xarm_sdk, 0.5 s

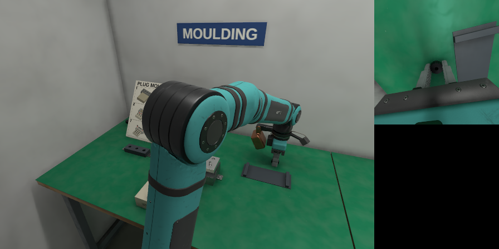R 573 -413 816, 0 1 -100, -94 34 0, 28. Base. Camera -141 -118 1382, 87 8 -48, 8 -100 -3
arm.set_servo_cartesian([573.3, -413.2, 815.8, 179.9, 0.3, -109.7])
arm.set_gripper_position(214)
base.move(0.0, 0.0, 0.0)

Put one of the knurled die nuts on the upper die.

arm.set_servo_cartesian([572.5, -413.8, 839.5, 179.9, 0.3, -109.7])
arm.set_gripper_position(0)
base.move(0.1, 0.0, 0.0)
